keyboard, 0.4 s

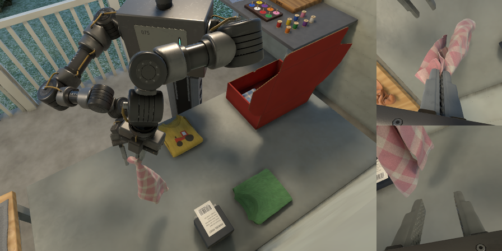R -249 761 377, 21 61 -76, -96 0 -27, 40. L -167 566 298, -26 96 -8, 90 22 -37, 2. Base. Camera 1777, -4 82 58, 100 5 0

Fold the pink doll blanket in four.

L> x2
